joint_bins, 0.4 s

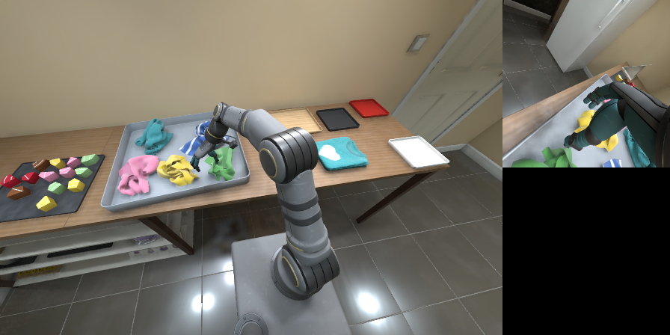R joints -14 29 6 84 37 69 -101, 449 243 166, 0 -1 -100, -28 96 -1, 62, tips 12 2 105, 18 76 105, 3 77 105. Torso joints 562. Base. Head -10 52. Camera 14 146 677, 61 -11 -79, -17 -98 0

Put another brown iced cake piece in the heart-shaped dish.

116 145 136 103 119 139 128 200 128 128 128 128 128 128 128 128 128 128 128 128 128 128 128
